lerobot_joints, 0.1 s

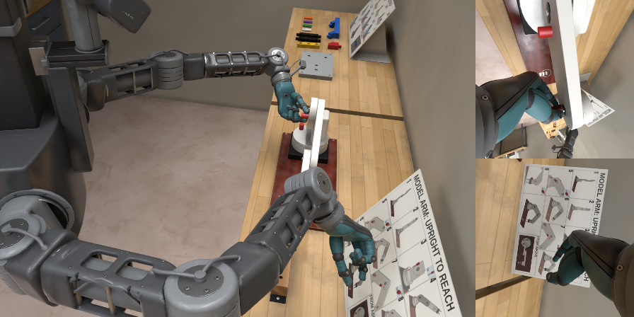R joints 102 37 -106 93 -124 79 -161, 642 -249 211, 6 -70 -71, 89 37 -28, 15, tips 15 26 124, 15 68 125, 6 43 74, -10 40 66. L joints 78 42 -76 38 -38 86 -86, 689 302 245, 19 -97 16, 5 17 98, 4, tips 17 -33 125, 16 -59 126, 6 -44 66, -10 -42 59. Torso joints 394. Base. Camera 281 -771 978, 15 77 -63, 99 -17 3
{"right_j1.pos": 102.4, "right_j2.pos": 37.3, "right_j3.pos": -106.3, "right_j4.pos": 92.7, "right_j5.pos": -123.6, "right_j6.pos": 78.8, "right_j7.pos": -161.2, "right_grip.pos": 16, "right_thumb_x.pos": 14.8, "right_thumb_y.pos": 25.5, "right_thumb_z.pos": 124.4, "right_index_x.pos": 14.9, "right_index_y.pos": 68.3, "right_index_z.pos": 125.3, "right_middle_x.pos": 6.3, "right_middle_y.pos": 43.0, "right_middle_z.pos": 74.2, "right_ring_x.pos": -10.1, "right_ring_y.pos": 40.2, "right_ring_z.pos": 65.6, "left_j1.pos": 78.2, "left_j2.pos": 42.4, "left_j3.pos": -75.6, "left_j4.pos": 38.3, "left_j5.pos": -38.1, "left_j6.pos": 86.0, "left_j7.pos": -86.1, "left_grip.pos": 4, "left_thumb_x.pos": 16.7, "left_thumb_y.pos": -32.9, "left_thumb_z.pos": 124.6, "left_index_x.pos": 15.7, "left_index_y.pos": -59.3, "left_index_z.pos": 125.8, "left_middle_x.pos": 6.5, "left_middle_y.pos": -43.9, "left_middle_z.pos": 66.3, "left_ring_x.pos": -9.9, "left_ring_y.pos": -42.0, "left_ring_z.pos": 59.2, "t1.pos": 394.3, "forward.pos": 0.0, "left.pos": 0.0, "turn_left.pos": 0.0}

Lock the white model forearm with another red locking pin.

{"right_j1.pos": 102.4, "right_j2.pos": 37.3, "right_j3.pos": -106.3, "right_j4.pos": 92.7, "right_j5.pos": -123.6, "right_j6.pos": 78.8, "right_j7.pos": -161.2, "right_grip.pos": 16, "right_thumb_x.pos": 14.7, "right_thumb_y.pos": 25.7, "right_thumb_z.pos": 124.4, "right_index_x.pos": 14.8, "right_index_y.pos": 67.9, "right_index_z.pos": 125.2, "right_middle_x.pos": 6.3, "right_middle_y.pos": 43.2, "right_middle_z.pos": 74.4, "right_ring_x.pos": -10.1, "right_ring_y.pos": 40.2, "right_ring_z.pos": 65.7, "left_j1.pos": 78.5, "left_j2.pos": 42.8, "left_j3.pos": -75.9, "left_j4.pos": 39.1, "left_j5.pos": -38.8, "left_j6.pos": 85.5, "left_j7.pos": -86.0, "left_grip.pos": 4, "left_thumb_x.pos": 16.7, "left_thumb_y.pos": -31.8, "left_thumb_z.pos": 124.6, "left_index_x.pos": 15.7, "left_index_y.pos": -60.3, "left_index_z.pos": 125.8, "left_middle_x.pos": 6.4, "left_middle_y.pos": -44.0, "left_middle_z.pos": 65.8, "left_ring_x.pos": -9.9, "left_ring_y.pos": -42.0, "left_ring_z.pos": 59.3, "t1.pos": 394.3, "forward.pos": 0.0, "left.pos": 0.1, "turn_left.pos": 0.0}
